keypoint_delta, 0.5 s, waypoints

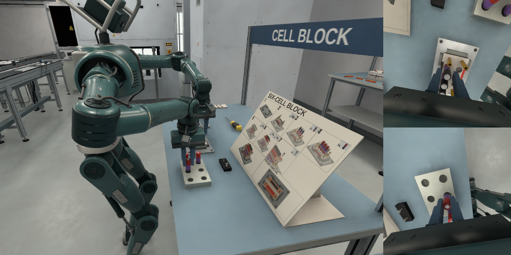R -15 421 622, 0 100 0, -98 0 -18, 17. L 43 408 844, 0 100 1, -98 0 -18, 27. Base. Camera 484, 0 42 91, 100 1 0

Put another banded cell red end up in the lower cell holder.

R502425517484501497517501503 L508455543463502478547499515 B500500500
